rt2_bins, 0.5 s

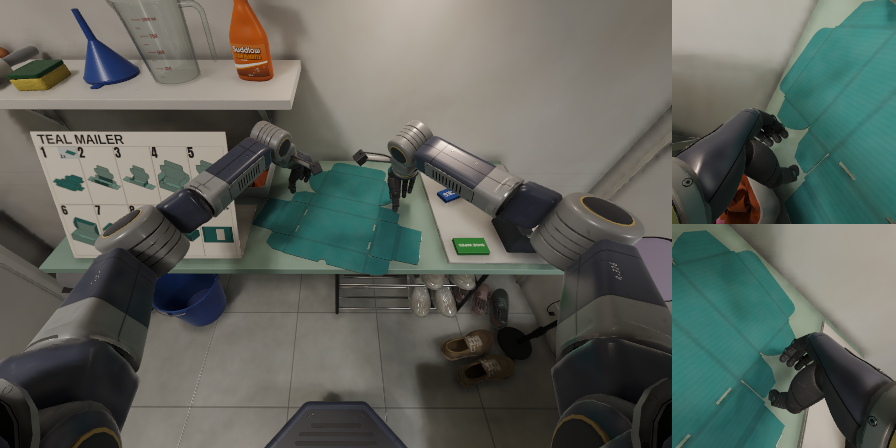R 644 -164 51, -19 -9 -98, 97 -13 -18, 47, tips 15 16 124, 21 77 125, 4 78 125, -12 79 122, -27 80 110. L 724 110 45, 6 18 -98, -89 46 3, 46, tips 15 -17 124, 21 -78 125, 4 -78 125, -12 -78 122, -27 -81 109. Base. Head 0 49. Camera 114 0 563, 66 0 -75, 0 -100 0

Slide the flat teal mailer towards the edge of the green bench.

0 128 128 127 128 128 128 130 128 128 128 128 128 128 128 128 128 128 128 128 128 128 128 129 127 127 128 127 128 131 128 128 128 128 128 128 128 128 128 128 128 128 128 128 128 128 128 128 128 128
